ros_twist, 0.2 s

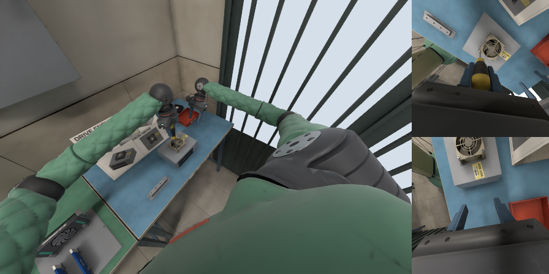R 685 -402 163, -12 41 -91, 96 28 0, 60. L 590 -203 258, 0 0 -100, 63 -78 0, 29. Base. Head -38 50. Camera 126 -55 771, 50 -39 -77, -62 -79 0

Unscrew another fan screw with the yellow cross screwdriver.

right_twist: {linear: {x: -0.002, y: 0.001, z: 0.002}, angular: {x: 0.00, y: 0.00, z: 0.00}}
right_gripper: {position: 0.060}
left_twist: {linear: {x: -0.006, y: -0.004, z: 0.013}, angular: {x: 0.01, y: 0.00, z: -0.28}}
left_gripper: {position: 0.000}
cmd_vel: {linear: {x: 0.000, y: 0.000}, angular: {z: 0.00}}
head: {pan: 0.00, tilt: 0.00}
